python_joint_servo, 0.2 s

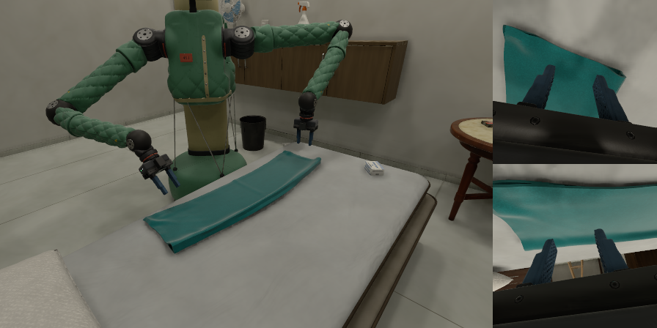R joints 50 43 -73 107 54 -46 8, 758 -53 97, 39 54 -75, -81 58 -1, 51. L joints 50 101 -92 134 63 -56 6, 351 543 96, 0 0 -100, 58 82 0, 51. Torso joints 374. Camera 1639 200 614, -90 3 -44, 4 100 -2
right.servo_j([0.879, 0.747, -1.278, 1.866, 0.936, -0.800, 0.146])
right.gripper.move(0.051)
left.servo_j([0.868, 1.761, -1.602, 2.332, 1.106, -0.970, 0.103])
left.gripper.move(0.051)
torso.move(0.374)

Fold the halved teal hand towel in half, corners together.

right.servo_j([0.869, 0.702, -1.280, 1.919, 0.851, -0.894, 0.253])
left.servo_j([0.860, 1.756, -1.580, 2.315, 1.125, -0.972, -0.052])
